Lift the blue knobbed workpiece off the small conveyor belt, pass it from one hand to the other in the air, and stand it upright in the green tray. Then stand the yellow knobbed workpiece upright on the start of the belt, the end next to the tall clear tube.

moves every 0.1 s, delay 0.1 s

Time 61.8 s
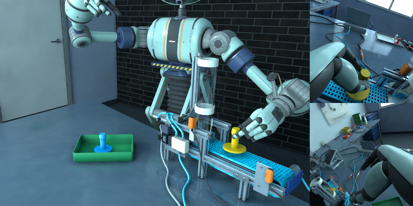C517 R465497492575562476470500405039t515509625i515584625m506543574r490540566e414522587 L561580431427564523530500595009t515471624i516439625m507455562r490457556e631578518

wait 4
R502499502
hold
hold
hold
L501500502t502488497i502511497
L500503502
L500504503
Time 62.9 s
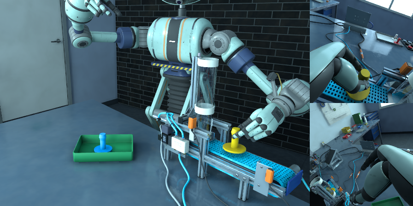C517 R465497492575562476470500405039t515509625i515584625m506543574r490540566e414522587 L561580432427565524531500595009t515471624i516439626m507455562r490457556e631578519

L501504503
L501504503
L501503502
L500503502
L500503502
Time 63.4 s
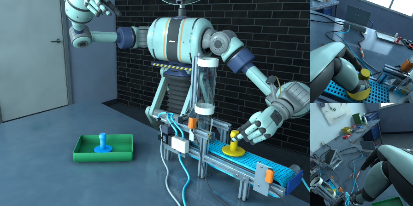C517 R465497492575562476470500405039t515509625i515584625m506543574r490540566e414522587 L561582432427565524531500595009t516471624i516438626m507455562r490457556e630579519

L501503502
L501502501
L501503501
R501500501 L501499502
R501500501
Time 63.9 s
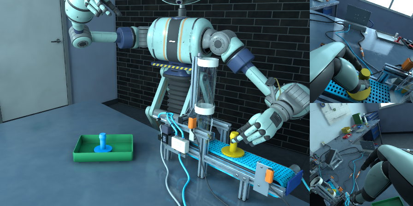C517 R465497492575562476470499405039t515509625i515584625m506543574r490540566e414522587 L561584432427564524531500595009t517471624i516439626m507455562r490457556e630579520

hold
hold
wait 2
Lt500493498i500507498
Lt500499500i500501500
Lt500501500i500499500
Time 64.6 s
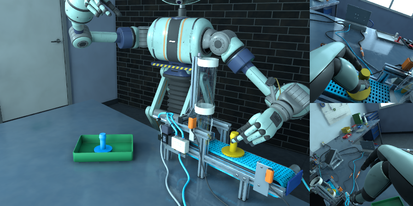C517 R465498492575562476470500405039t515509625i515584625m506543574r490540566e414522587 L561583432427565524531500595010t516472625i516438626m507455562r490457556e630579520

hold
Lt500501500i500499500
Li500499500
Lt500504500i500496500
Lt500507500i500492500m500500502r500502504
Lt499506500m500502507r500503506
Lt499503500m499501507r500502508
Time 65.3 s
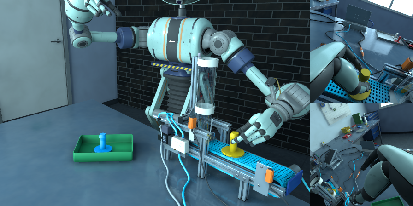C517 R465498492575562476470500405039t515509625i515584625m506543574r490540566e414522587 L561583432427565524531500595021t516478625i516430626m507455565r490459559e630579520

Lt499499500m499500506
Li499500500m499500506r500500504
L504496500t499500500i499499500m500500502
L512488498t500504500i499496500m500500502r500500502
L520479495t500508500i500492500m500500502r500500501
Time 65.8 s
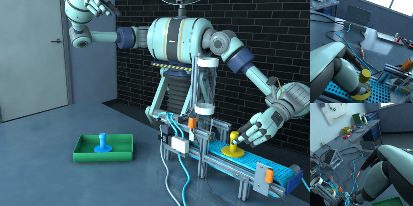C517 R465498492575562476470500405039t515509625i515584625m506543574r490540566e414522587 L563581431427565524531500595022t515479625i515427626m506456572r490460565e631578519

L525470493t500511500i500490499m500500502
L526465493t500512500i500489499
L524466494t500512500i500489500m500500501
L521469495t500512500i500489500
L517473497i500492500
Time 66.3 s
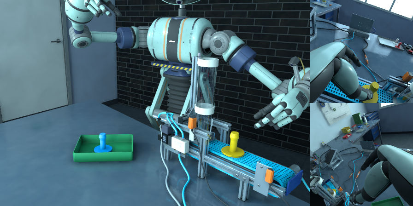C517 R465498492575562476470500405039t515509625i515584625m506543574r490540566e414522587 L576564427427564524531500595047t515496625i515410626m506456574r490460566e635569514

L515477497
L512483498
L509488499i500499500
L504494501
hold
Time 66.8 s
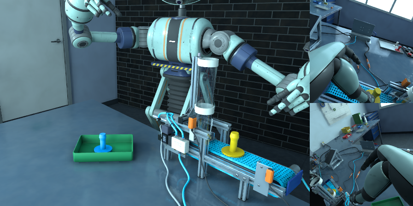C517 R465498492575562476470500405039t515509625i515584625m506543574r490540566e414522587 L582556426427564524531500595054t515500625i515406625m506456575r490460566e636564511

L500499502
hold
hold
hold
hold
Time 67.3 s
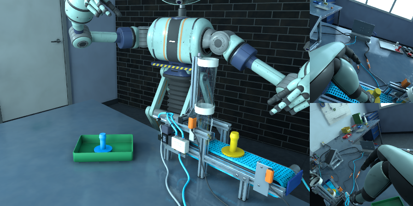C517 R465498492575562476470500405039t515509625i515584625m506543574r490540566e414522587 L581556425427564524531500595054t515500625i515406625m506456575r490460566e636563511

hold
hold
hold
hold
hold
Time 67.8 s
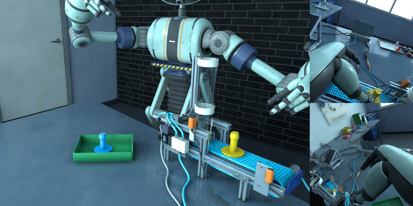C517 R465498492575562476470500405039t515509625i515584625m506543574r490540566e414522587 L581556425427564524531500595054t515500625i515406625m506456575r490460566e636563511

hold
hold
hold
hold
hold
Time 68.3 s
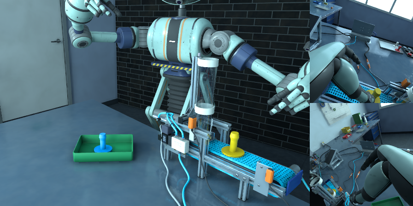C517 R465498492575562476470500405039t515509625i515584625m506543574r490540566e414522587 L581556425427564524531500595054t515500625i515406625m506456575r490460566e636563511

done
